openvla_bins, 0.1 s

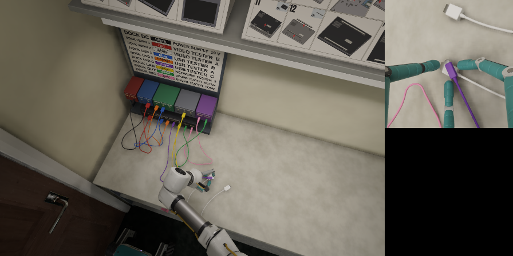R 84 245 1082, 50 17 85, -75 57 33, 31, tips 0 -22 200, 19 11 199, -19 11 199. Base. Camera 1097, 1 -47 -88

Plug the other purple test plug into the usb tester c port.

127 128 128 130 129 127 52 128 128 128 128 128 128 129 127 128 128 128 128
